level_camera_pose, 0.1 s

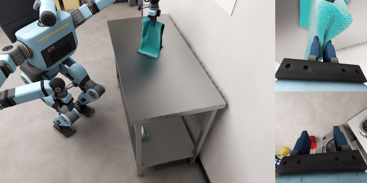R -417 913 737, 0 100 0, 92 0 -38, 56. L 102 755 1387, -1 100 0, 38 1 93, 14. Camera 1887, -1 73 68, 100 1 0
R396728434500600500592500462056 L526689597499600500538501593014

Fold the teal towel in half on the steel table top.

L528679598499600500537500593007
